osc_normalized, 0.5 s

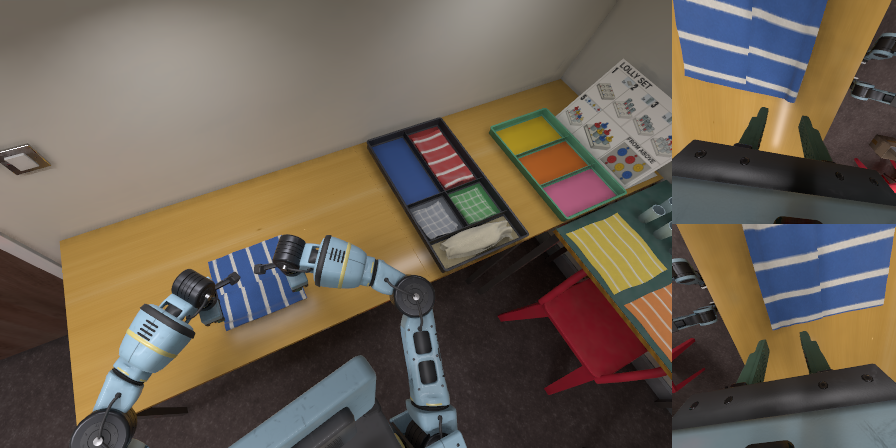R 591 -110 952, 0 0 -100, 100 1 0, 44. L 592 120 954, 0 0 -100, -100 0 0, 44. Base. Camera 257 -51 1943, 41 -22 -89, -40 -91 4

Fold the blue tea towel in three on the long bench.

[0.049, -0.016, -0.208, 0.000, 0.000, 0.000, 0.19, 0.046, -0.004, -0.216, 0.000, 0.000, 0.000, 0.20, -0.002, 0.000, 0.000]
